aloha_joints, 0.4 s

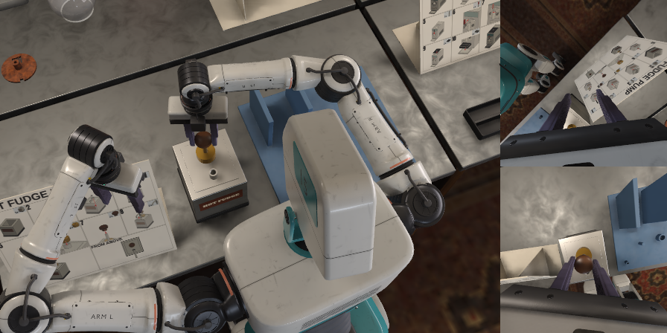R joints 107 -3 -90 70 -74 95 -82, 449 75 256, 1 0 -100, -42 -91 -1, 43. L joints 142 65 -105 114 -56 110 12, 330 303 358, 0 0 -100, 65 76 0, 63. Torso joints 354. Base. Camera -189 240 1460, 39 -18 -90, -42 -91 -1
[2.479, 1.132, -1.837, 1.989, -0.985, 1.919, 0.206, 0.49, 1.874, -0.051, -1.566, 1.219, -1.289, 1.660, -1.429, 0.33, 0.354, 0.000, 0.000, 0.000]

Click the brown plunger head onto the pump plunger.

[2.479, 1.132, -1.837, 1.989, -0.985, 1.919, 0.206, 0.49, 1.879, -0.055, -1.561, 1.209, -1.282, 1.671, -1.434, 0.03, 0.354, 0.000, 0.000, 0.000]
